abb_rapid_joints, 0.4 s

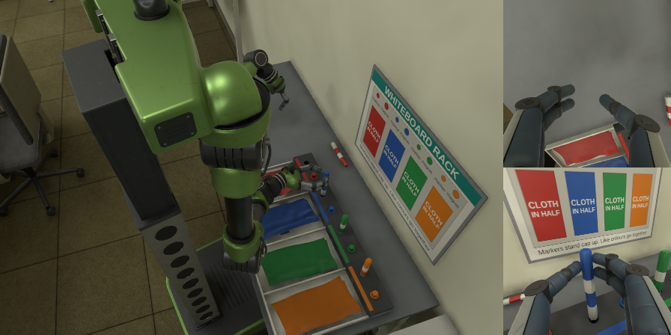R joints -53 -16 84 -114 -47 -147, 451 -79 147, 88 -48 0, -48 -88 -2, 14, tips 0 -16 146, 12 15 146, -12 15 146. L joints 25 1 103 36 -87 118, 486 339 137, 0 0 -100, 76 -65 0, 35, tips 0 27 146, 12 -26 147, -12 -25 146. Torso joints 707. Base. Camera -95 -694 1227, 25 57 -78, 88 -46 -6
T_ROB_R: MoveAbsJ [-53.3,-16.1,83.5,-113.8,-47.0,-146.9], vmax, fine, tool0;
T_ROB_R: g_MoveTo 13.6;
T_ROB_R: Set_thumb [0.0,-15.6,145.6];
T_ROB_R: Set_index [11.5,14.8,146.0];
T_ROB_R: Set_middle [-11.5,15.4,145.8];
T_ROB_L: MoveAbsJ [25.0,1.5,103.5,36.1,-86.7,118.2], vmax, fine, tool0;
T_ROB_L: g_MoveTo 35.4;
T_ROB_L: Set_thumb [0.0,26.8,145.6];
T_ROB_L: Set_index [11.5,-25.9,146.6];
T_ROB_L: Set_middle [-11.5,-25.5,146.4];
Set_torso [707.3];
Set_base [0.0,0.0,0.0];

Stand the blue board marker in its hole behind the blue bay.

T_ROB_R: MoveAbsJ [-53.5,-15.8,82.4,-114.2,-47.4,-146.1], vmax, fine, tool0;
T_ROB_R: g_MoveTo 0.0;
T_ROB_R: Set_thumb [0.0,-6.5,142.2];
T_ROB_R: Set_index [11.5,7.1,143.2];
T_ROB_R: Set_middle [-11.5,7.9,143.2];
T_ROB_L: g_MoveTo 35.0;
T_ROB_L: Set_thumb [0.0,26.9,145.6];
T_ROB_L: Set_index [11.5,-26.3,146.6];
T_ROB_L: Set_middle [-11.5,-25.9,146.3];
Set_base [0.1,0.0,0.0];
